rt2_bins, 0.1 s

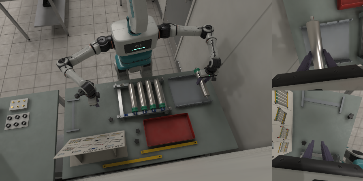R 420 -390 1018, -1 0 -100, -99 11 1, 30. L 454 440 986, 0 0 -100, -11 -99 0, 49. Base. Camera 914 -221 2127, -42 11 -90, 27 96 -1

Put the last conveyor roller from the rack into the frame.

0 128 128 128 128 128 128 195 128 128 129 128 128 128 176 128 128 128
